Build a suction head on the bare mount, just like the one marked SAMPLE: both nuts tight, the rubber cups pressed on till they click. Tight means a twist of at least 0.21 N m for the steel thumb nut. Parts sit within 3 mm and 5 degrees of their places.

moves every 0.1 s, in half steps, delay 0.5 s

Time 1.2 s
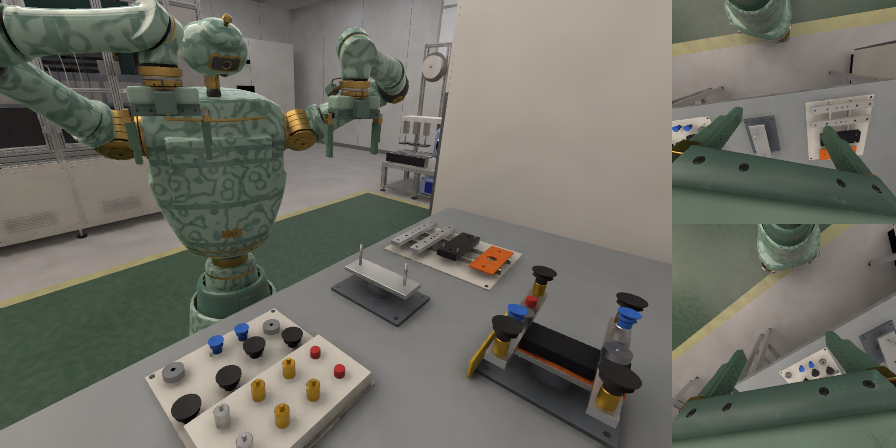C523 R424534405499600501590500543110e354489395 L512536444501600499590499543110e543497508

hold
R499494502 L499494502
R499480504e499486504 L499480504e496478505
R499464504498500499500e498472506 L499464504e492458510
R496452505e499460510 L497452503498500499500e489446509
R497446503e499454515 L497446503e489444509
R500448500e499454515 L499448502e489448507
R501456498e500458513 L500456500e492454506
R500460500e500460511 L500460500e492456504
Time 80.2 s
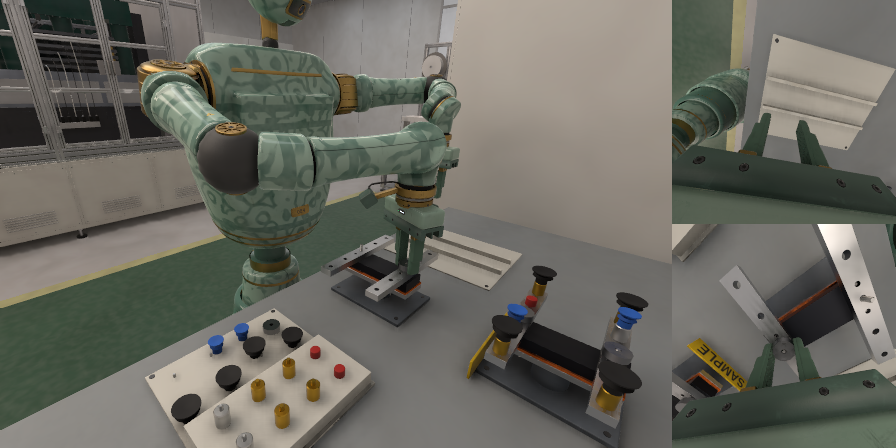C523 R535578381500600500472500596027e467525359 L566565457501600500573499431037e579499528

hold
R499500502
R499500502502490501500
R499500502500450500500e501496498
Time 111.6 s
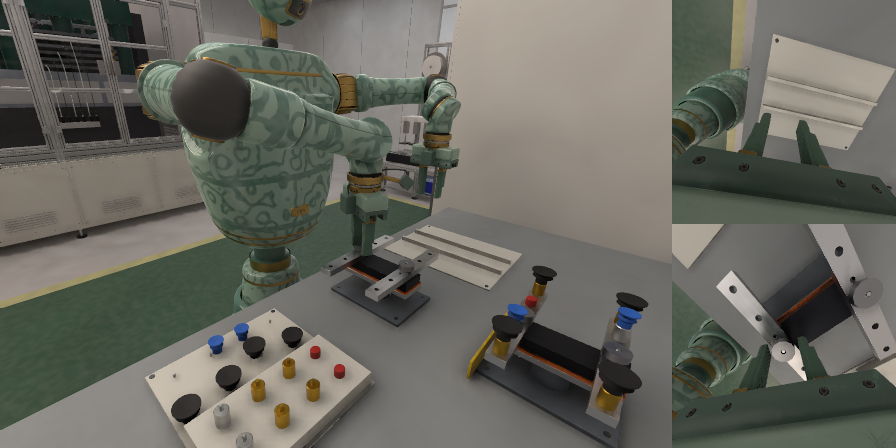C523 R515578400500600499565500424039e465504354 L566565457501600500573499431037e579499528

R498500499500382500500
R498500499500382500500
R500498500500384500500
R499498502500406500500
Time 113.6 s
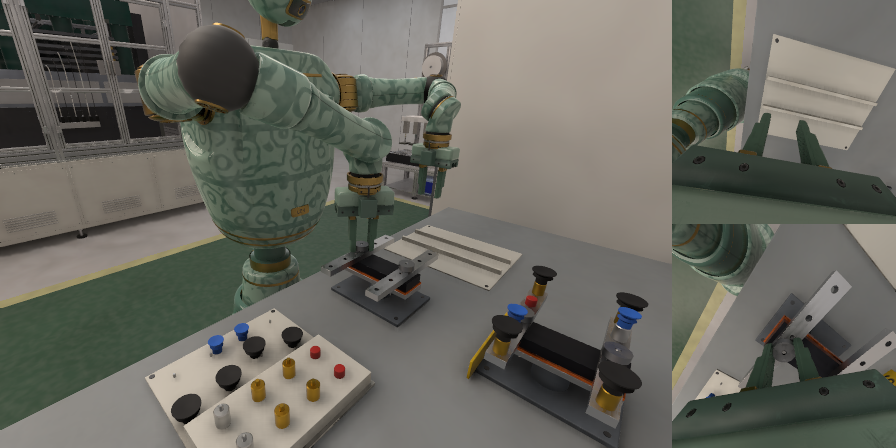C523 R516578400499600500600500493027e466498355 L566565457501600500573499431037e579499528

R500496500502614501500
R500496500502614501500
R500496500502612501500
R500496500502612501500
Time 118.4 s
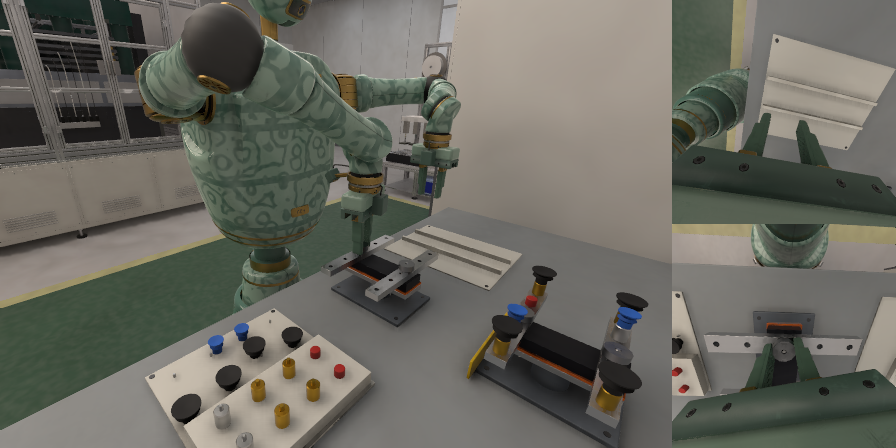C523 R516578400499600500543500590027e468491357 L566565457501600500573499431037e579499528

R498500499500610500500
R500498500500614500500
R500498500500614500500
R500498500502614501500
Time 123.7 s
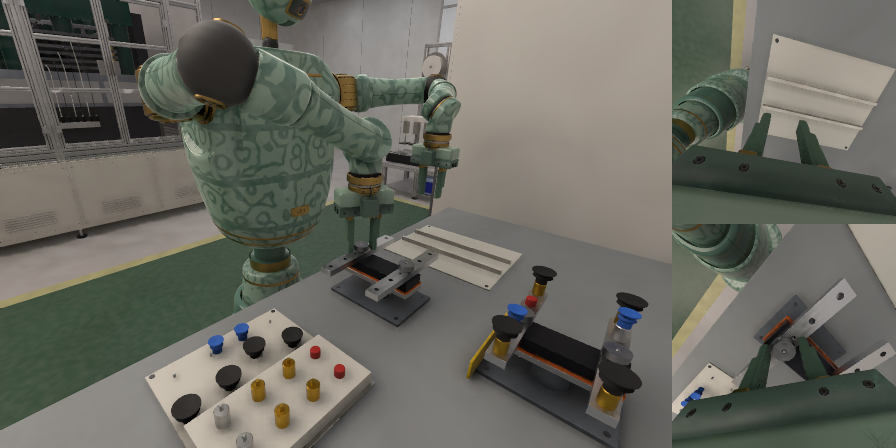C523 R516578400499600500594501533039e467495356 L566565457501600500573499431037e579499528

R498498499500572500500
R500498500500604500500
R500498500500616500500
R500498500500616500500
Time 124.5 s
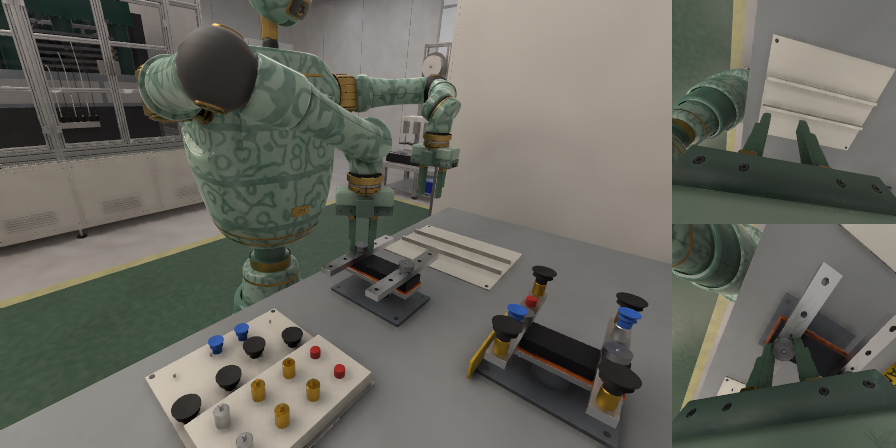C523 R516578400500600500594500467027e466499355 L566565457501600500573499431037e579499528

R500498500502614501500
R500498500502616501500
R500498500502616501500
R500498500502616501500
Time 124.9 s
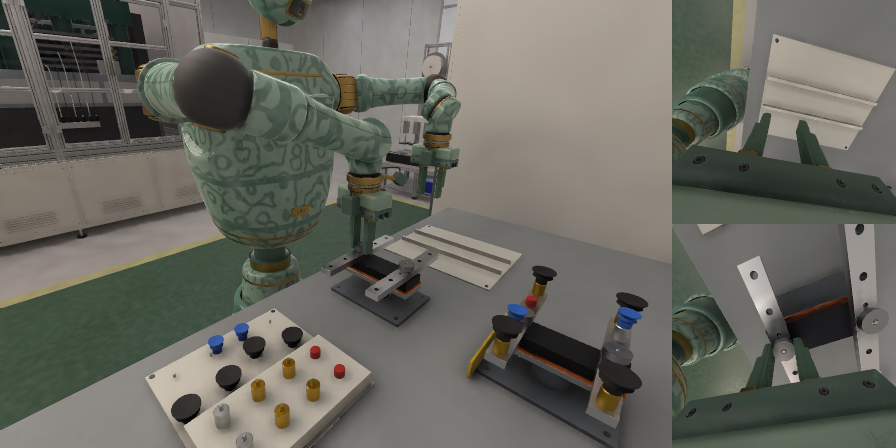C523 R515578400500600500545500411027e465505354 L566565457501600500573499431037e579499528

R500498500502616501500
R500498500502614501500
R500498500502616501500
R500496500502616501500
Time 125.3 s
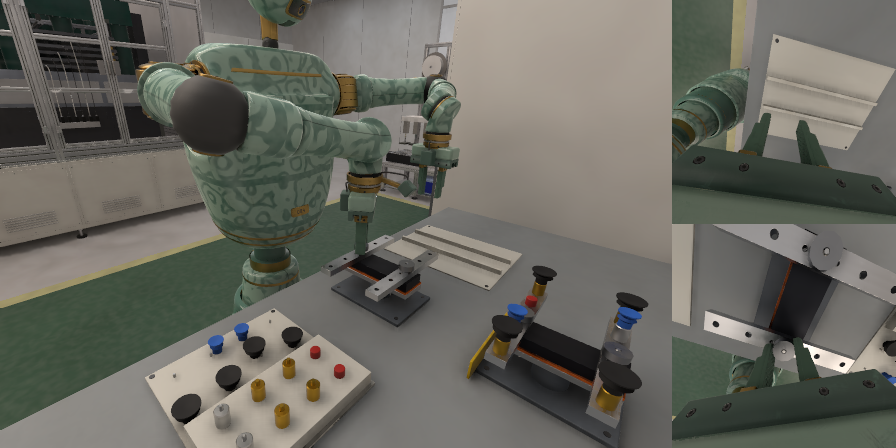C523 R515578400499600499460499408027e463512353 L566565457501600500573499431037e579499528

R500496500500616500500
R500496500500590500500
R500496500500542500500
hold
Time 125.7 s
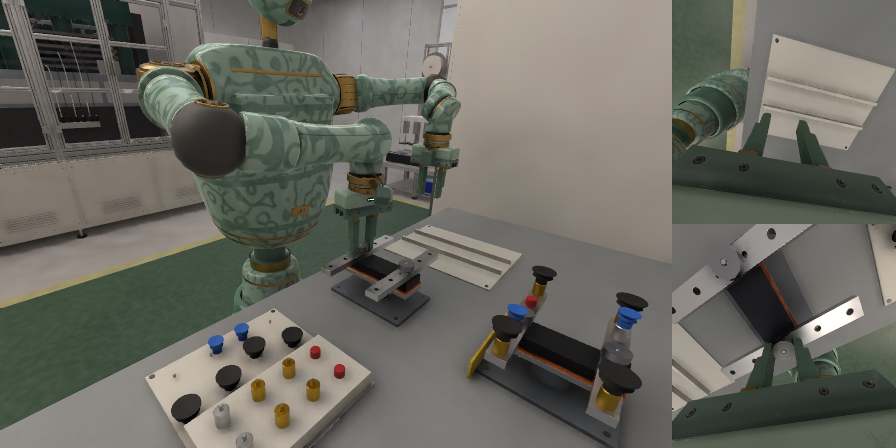C523 R515578400499600500404499471027e462519354 L566565457501600500573499431037e579499528

hold
R500496500500498500512
hold
hold
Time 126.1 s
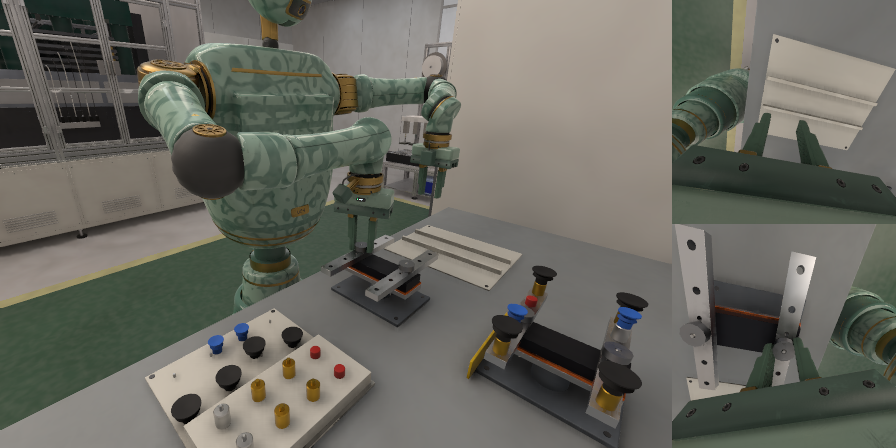C523 R515578400499600500409499542027e461525355 L566565457501600500573499431037e579499528

hold
R497500501500492500500
R497500501500450500500
R500500500500406500500
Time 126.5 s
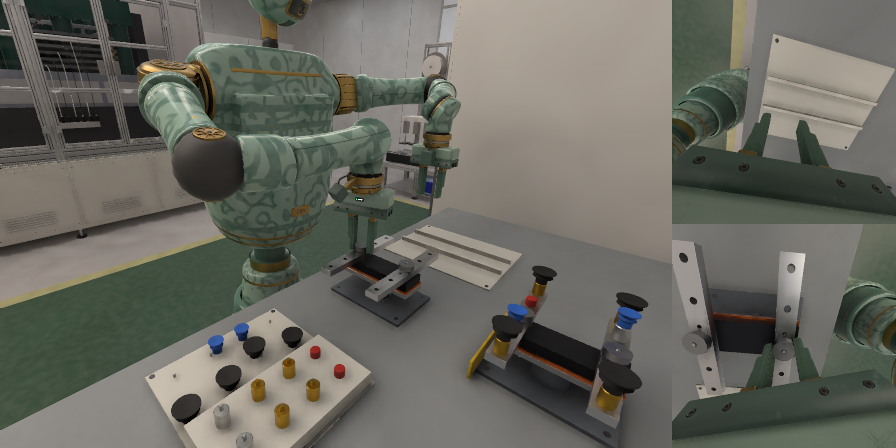C523 R516578400499600500410499543039e461525354 L566565457501600500573499431037e579499528

R500500500500384500500
R499498502500380500500
R499498502501382498500e503470497
R498498499501382498500
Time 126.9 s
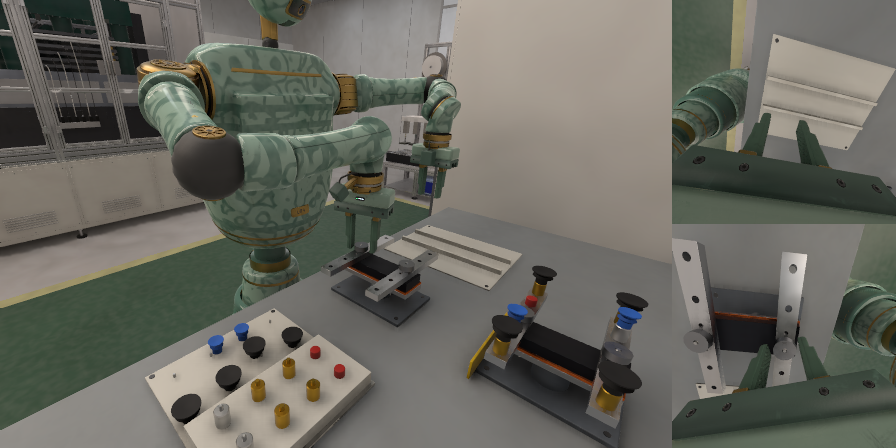C523 R515578400499600500404499528039e461523354 L566565457501600500573499431037e579499528

R498500499500380500500
R500500500498382499500
R500498500501382498500
R500498500500382500500
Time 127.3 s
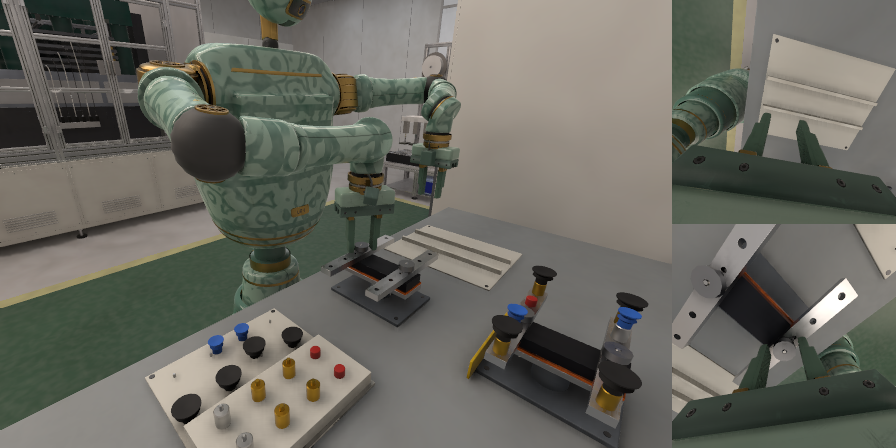C523 R516578400499600500411499454039e463516353 L566565457501600500573499431037e579499528

R498498499500382500500
R499498502500382500500
R499498502501380498500
R498500499501380498500
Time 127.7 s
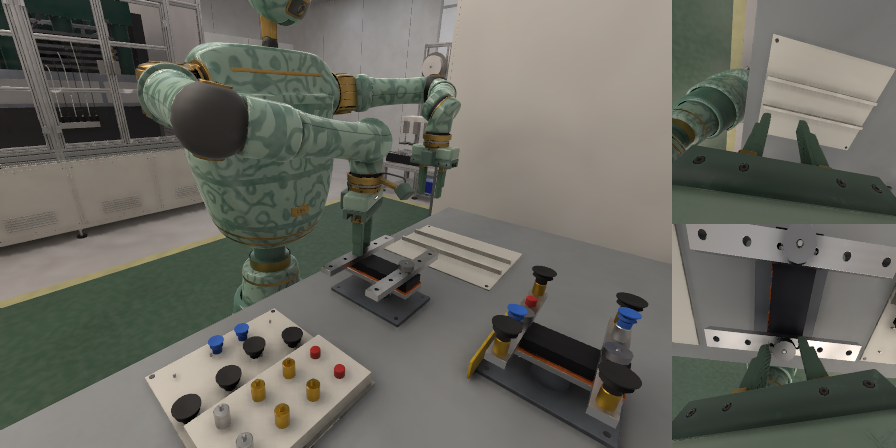C523 R516578400499600499481499402039e464508353 L566565457501600500573499431037e579499528

R498500499500382500500
R500498500498384499500
R500498500500394500500
R498498499500412500500
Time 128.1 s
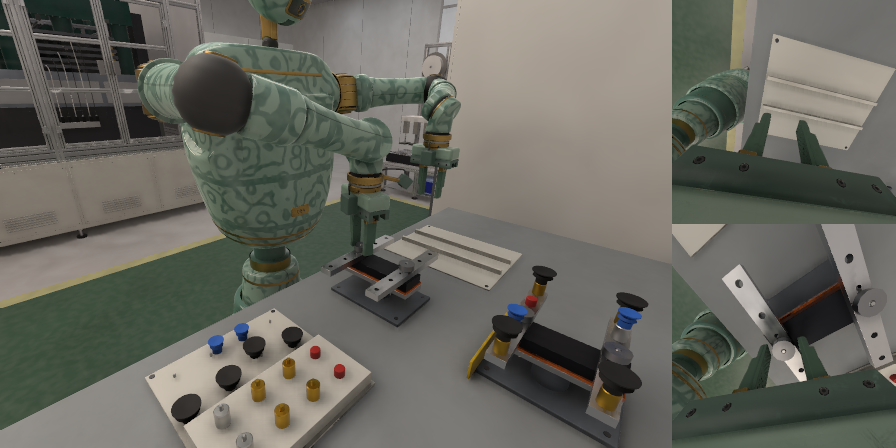C523 R516578400499600500565500424039e466501354 L566565457501600500573499431037e579499528

R498498499500446500500
R499500502500482500478
hold
hold
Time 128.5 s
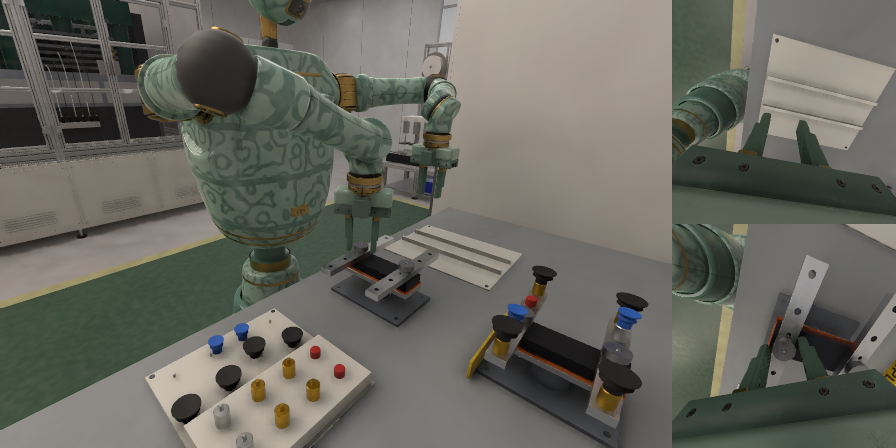C523 R516578400499600500599501510039e467496356 L566565457501600500573499431037e579499528

R498498499500500500500
hold
hold
R500498500500508500500
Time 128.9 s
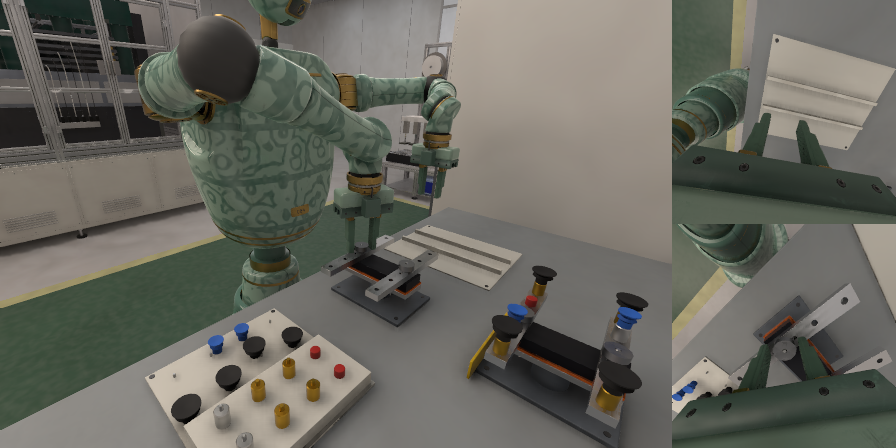C523 R516578400500600500594500534039e467494356 L566565457501600500573499431037e579499528

R500498500500546500500
R500498500500586500500
R500498500500604500500e493528491
R500498500500608500500
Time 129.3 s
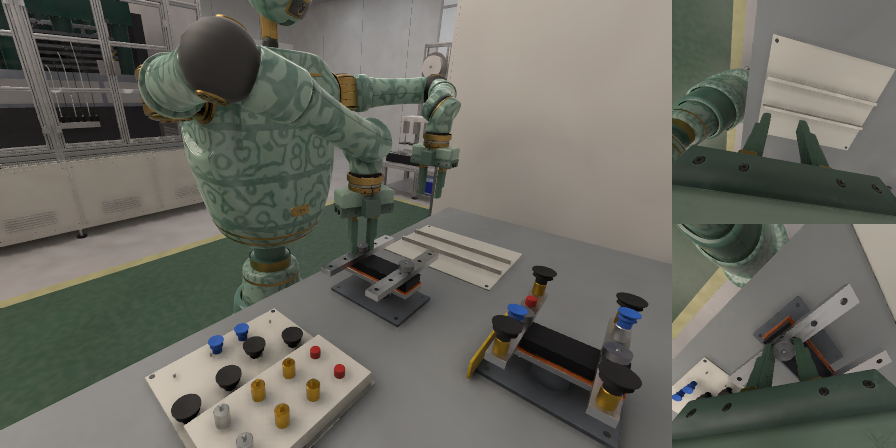C523 R516578400499600500594501534027e467494356 L566565457501600500573499431037e579499528

R500498500500608500500
R500498500502608501500
R500498500502610501500
R500498500500610500500
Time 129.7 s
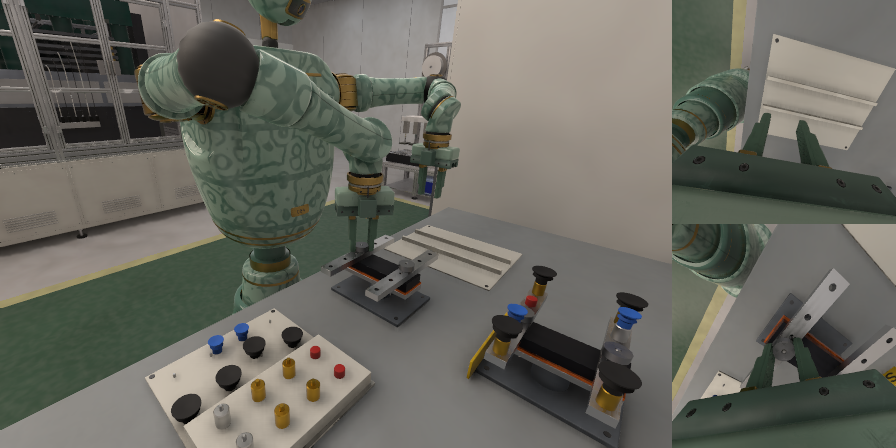C523 R516578400500600500600500491027e466498355 L566565457501600500573499431037e579499528

R500498500500608500500
R500498500502608501500
R500498500502608501500
R500498500502608501500
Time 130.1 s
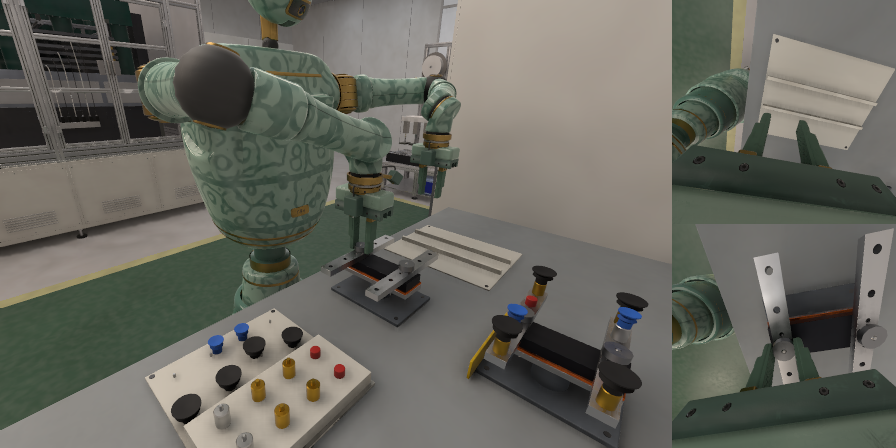C523 R516578400499600500561500421027e465504354 L566565457501600500573499431037e579499528

R500498500502610501500
R500498500502610501500
R500498500500608500500
R500496500500602500500
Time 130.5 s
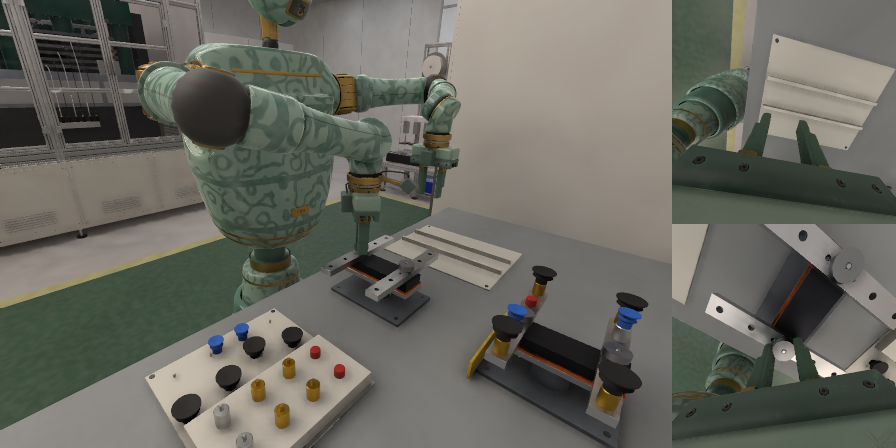C523 R515578400499600499484499401027e464510353 L566565457501600500573499431037e579499528

R500496500500564500500
R500496500500524500500
hold
hold
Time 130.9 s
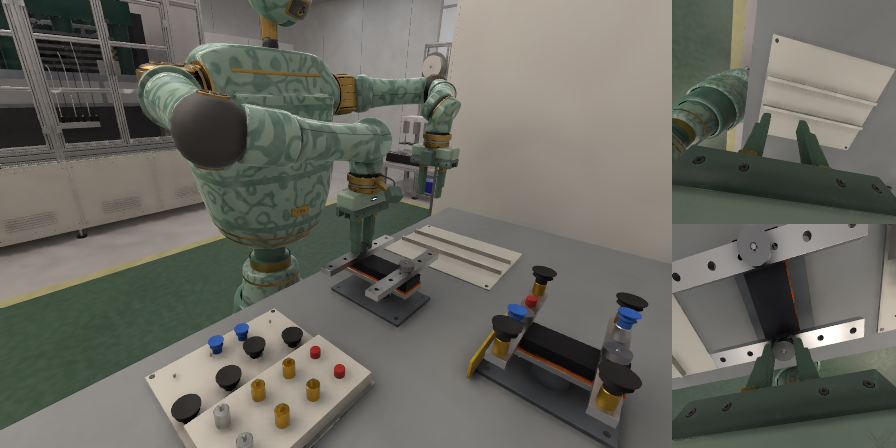C523 R515578400499600500412499453027e463516353 L566565457501600500573499431037e579499528

R500496500500502500514
hold
hold
hold
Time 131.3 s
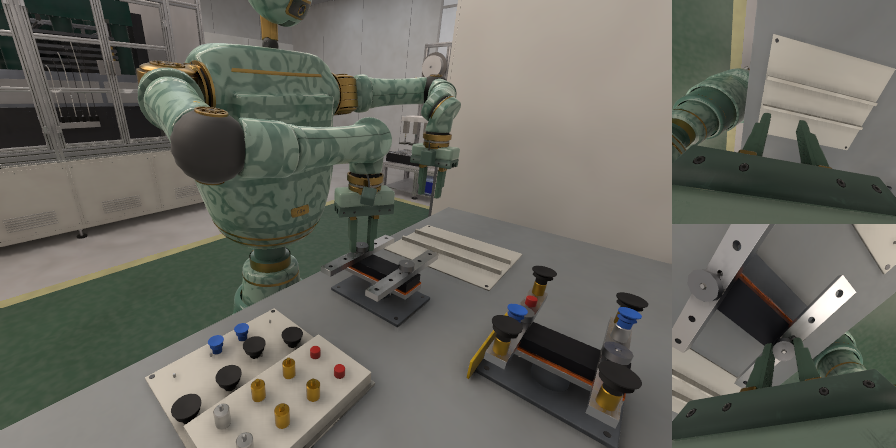C523 R515578400499600500402499479027e462519353 L566565457501600500573499431037e579499528

R497496501
R497468497
R494442487500494500500
R485456459500468500500
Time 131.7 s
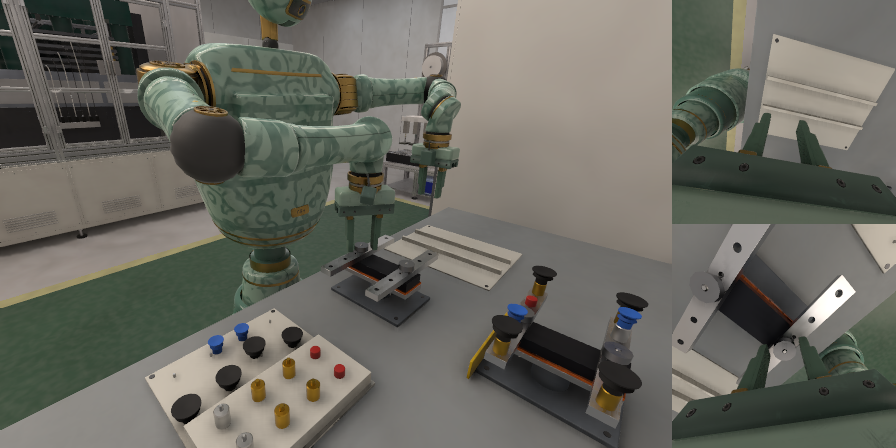C523 R516578400499600500402499480041e462518353 L566565457501600500573499431037e579499528

R474488429500440500488
R468510417500420500500
R467520419500412500500
R470522422500406500500
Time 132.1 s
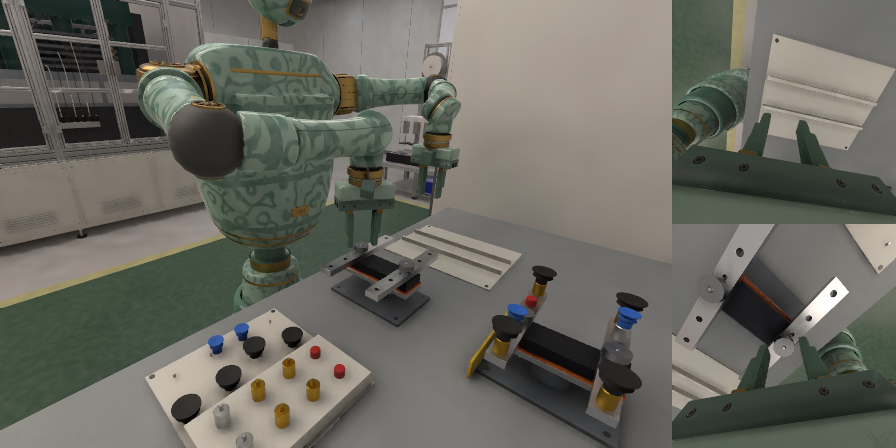C523 R515572399499600500402499478041e461514352 L566565457501600500573499431037e579499528

R471522424498406499500
R471524424498406499500
R472526422498406499500
R471528424498406499500
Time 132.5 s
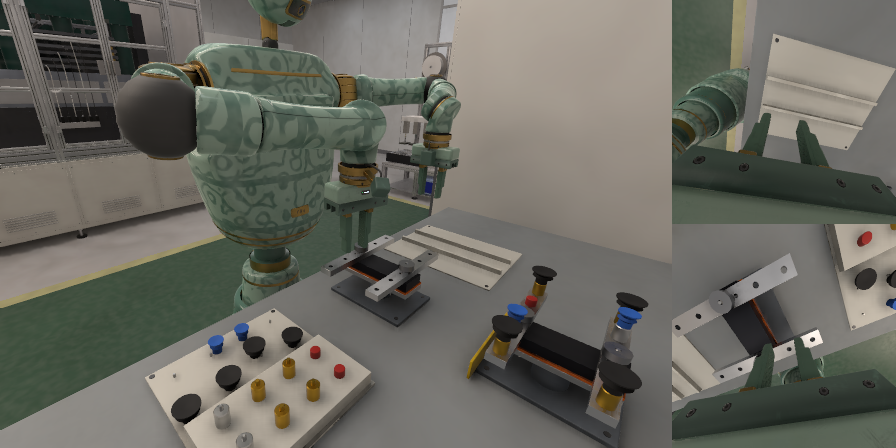C523 R508573381499600500434500425029e449508345 L566565457501600500573499431037e579499528

R471528424498406499500
R471528424497406501500
R472530427497410501500
R475530438500432500500
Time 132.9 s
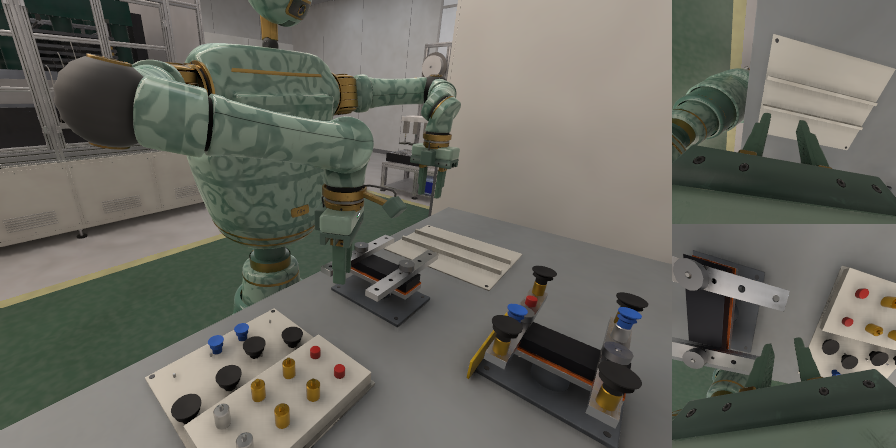C523 R503578366499600500491500400029e438505342 L566565457501600500573499431037e579499528

R481528451500458500500
R488516473498480499500
R496504492
hold
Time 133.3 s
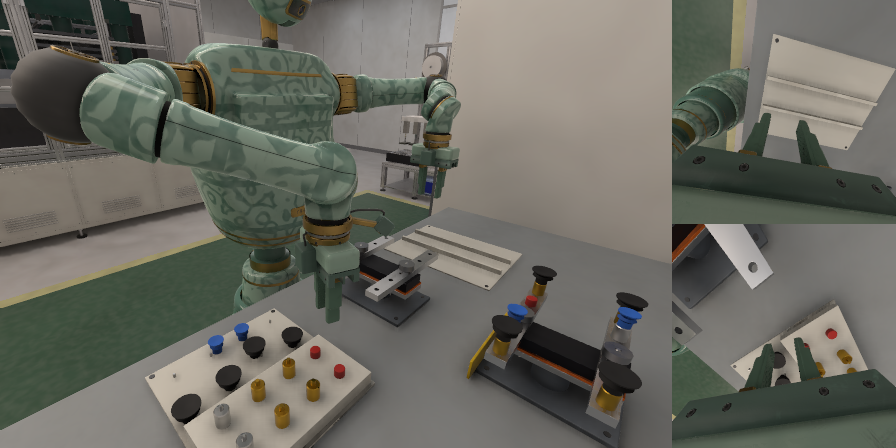C523 R497584350499600500557500418029e431505341 L566565457501600500573499431037e579499528

hold
hold
hold
R497510501
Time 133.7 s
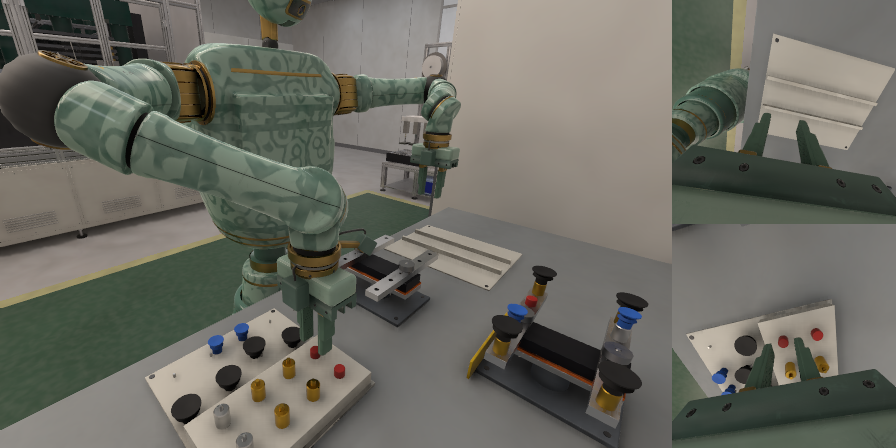C523 R495588343500600500572500431029e428506341 L566565457501600500573499431037e579499528

R497522501502500501500
R497524501
R499520502
R500512500
hold
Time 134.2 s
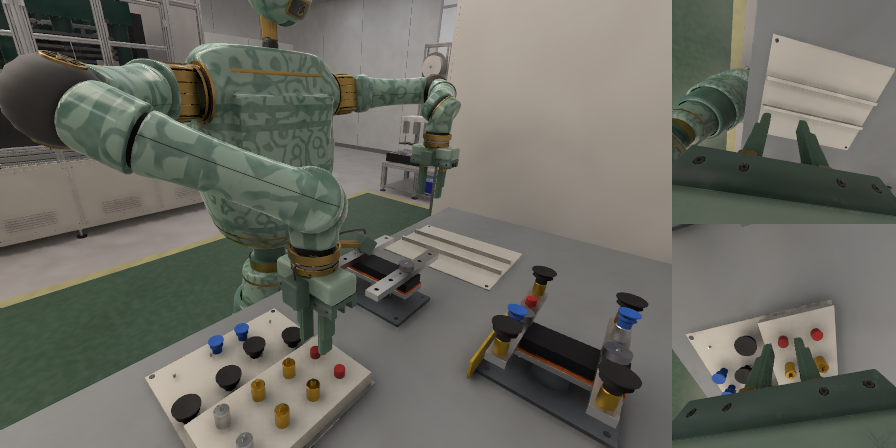C523 R494589343500600499572500430029e429506341 L566565457501600500573499431037e579499528

hold
R499500502500500500480
hold
hold
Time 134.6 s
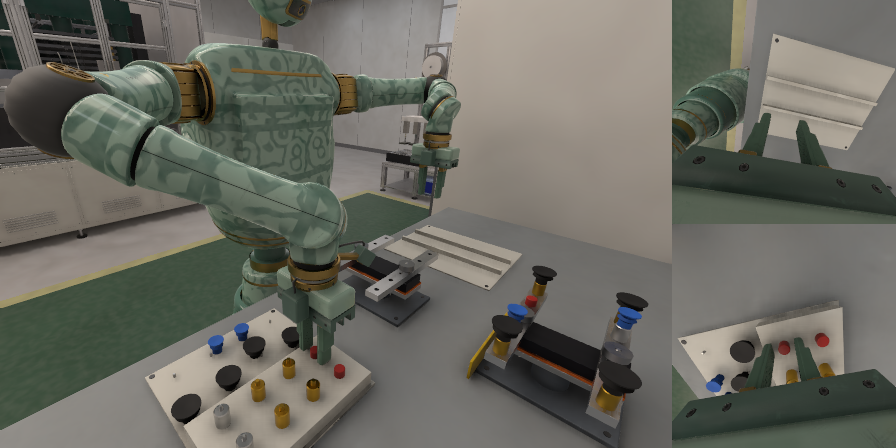C523 R494593343499600500572501430029e430509341 L566565457501600500573499431037e579499528

R500498500
R500492500
R499458502500500500494
R503426510
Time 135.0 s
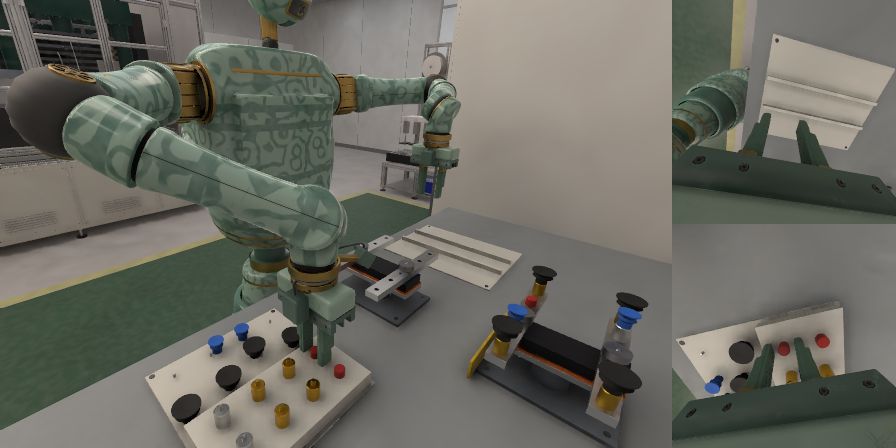C523 R494594343499600500572501430015e430509341 L566565457501600500573499431037e579499528

R516420539
R531432570499500502500
R539446588
R543456595
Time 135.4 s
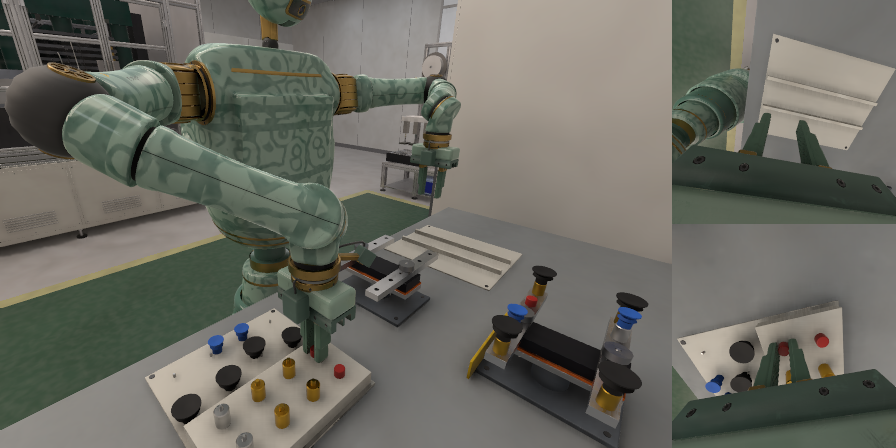C523 R494590343499600500572501431015e429507341 L566565457501600500573499431037e579499528

R543460595
R542464597
R544468598
R544474600
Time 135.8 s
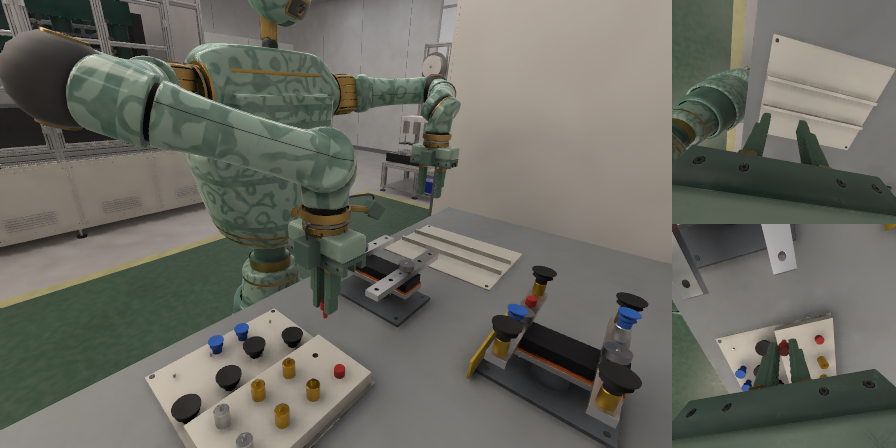C523 R501574358499600499572500431015e434499341 L566565457501600500573499431037e579499528

R544480600
R546486601
R546498601
R541512595
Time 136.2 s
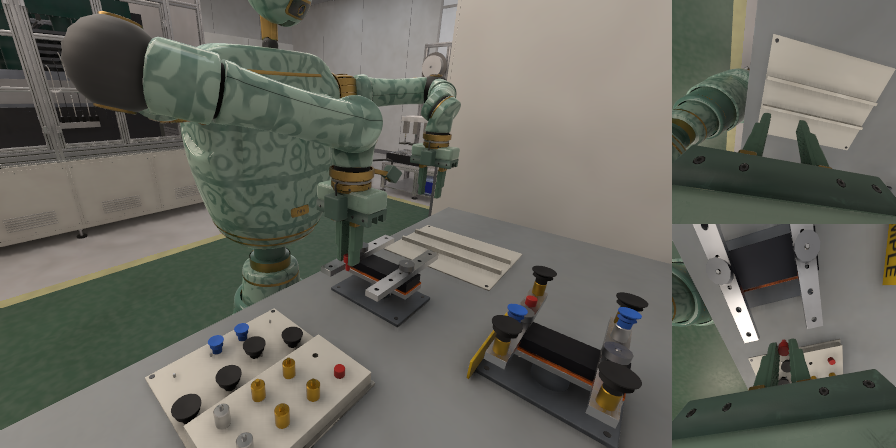C523 R510567377499600499572500431015e448496346 L566565457501600500573499431037e579499528

R531532570
R519546543
R508532520
R502512505
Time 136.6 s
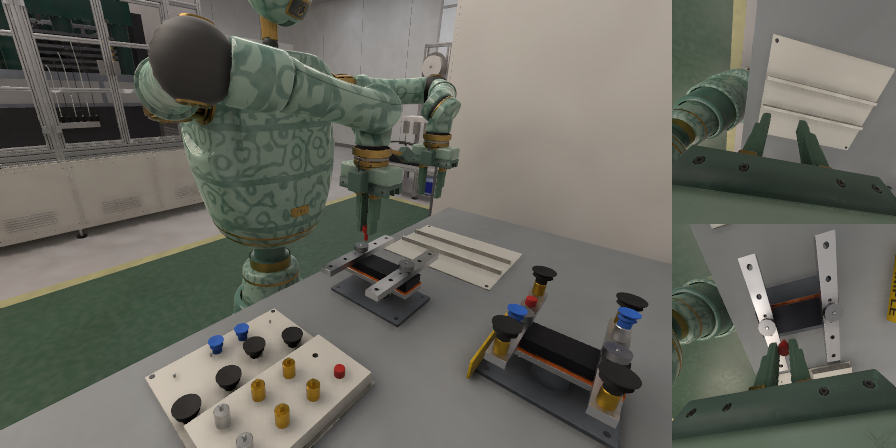C523 R519565399498600499572500431015e466496355 L566565457501600500573499431037e579499528

hold
hold
R498504499
R498508499
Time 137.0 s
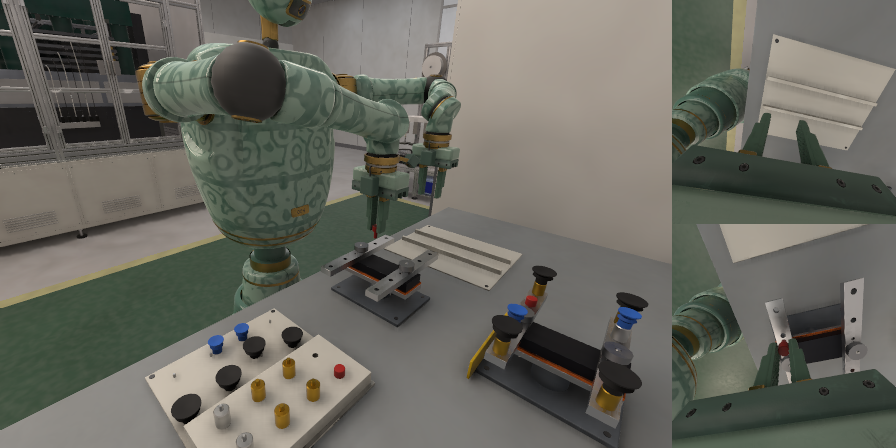C523 R524572409499600499572500430015e475501362 L566565457501600500573499431037e579499528

R498510499
R498512499
R500520500
R500524500
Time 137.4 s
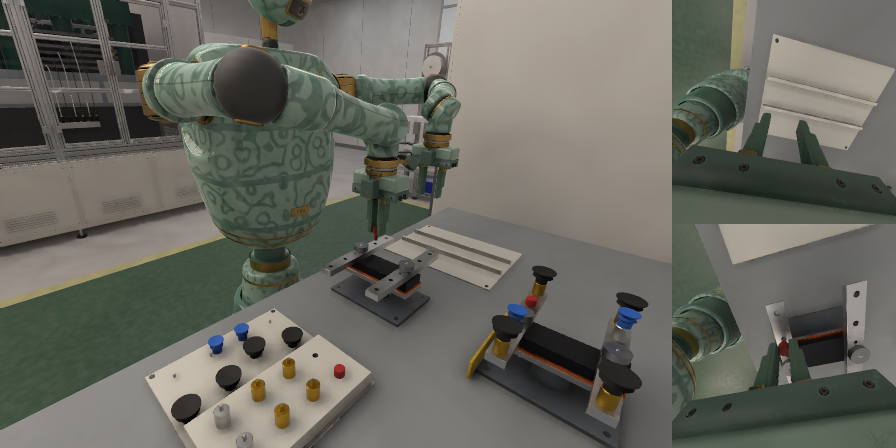C523 R524573409499600499572500431015e475501361 L566565457501600500573499431037e579499528

R500520500
R500510500
hold
hold
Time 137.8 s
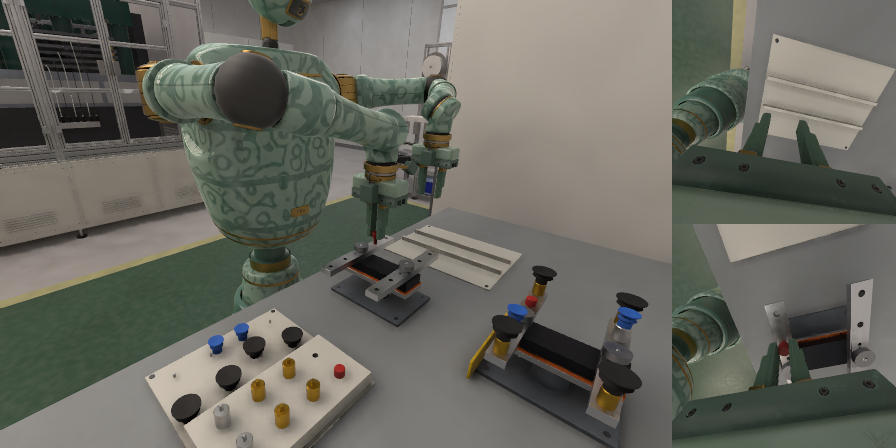C523 R524577409499600499572500431015e475503362 L566565457501600500573499431037e579499528

R498500499500500500512
hold
hold
hold
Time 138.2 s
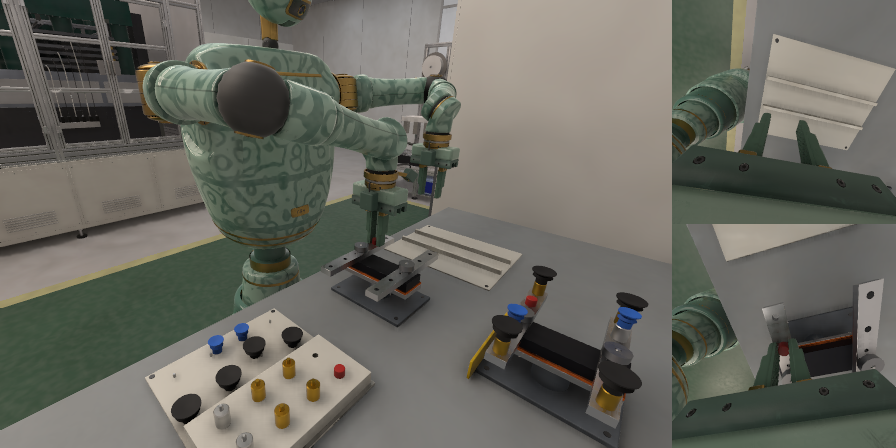C523 R524579409499600499572500431015e475505362 L566565457501600500573499431037e579499528

R498494499
R496468488
R492442470
R481454438
R474480410500500500503
